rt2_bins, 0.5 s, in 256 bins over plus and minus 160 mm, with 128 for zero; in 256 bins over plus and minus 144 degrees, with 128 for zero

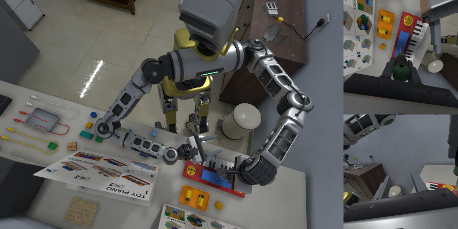R 367 -19 216, 0 100 -6, 100 0 0, 54. L 505 -21 253, 0 0 -100, -86 51 0, 33. Base. Camera 478 -294 937, -37 16 -92, 27 96 6

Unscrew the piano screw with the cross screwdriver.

0 128 128 128 128 128 128 131 127 128 128 128 128 78 203 128 128 128
